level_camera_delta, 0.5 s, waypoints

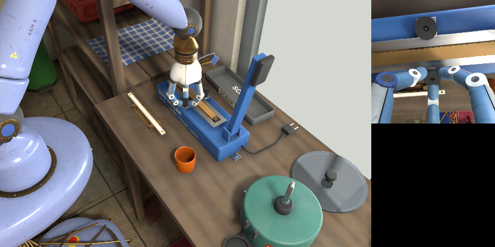R 1 674 731, -1 100 0, -3 0 -100, 20, tips 0 -19 146, 15 9 145, -15 9 145. Base. Camera 1562, 0 73 69, 100 0 0

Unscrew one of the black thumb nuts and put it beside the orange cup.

R499500500502364500485t500511495i487492493m513492493 B500500500
